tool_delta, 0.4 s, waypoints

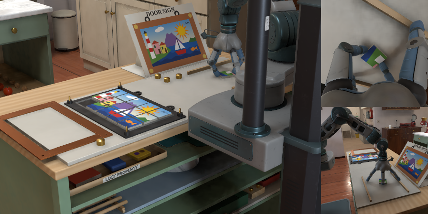R 244 665 1950, -1 100 1, 94 1 33, 51, tips 0 -37 156, 114 0 146, 0 33 155, -108 0 150. Base. Camera 1493, -1 38 92, 100 2 0

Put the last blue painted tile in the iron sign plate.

R499501489499499500485t500506499i492500505m500492498r508500504 B500500500
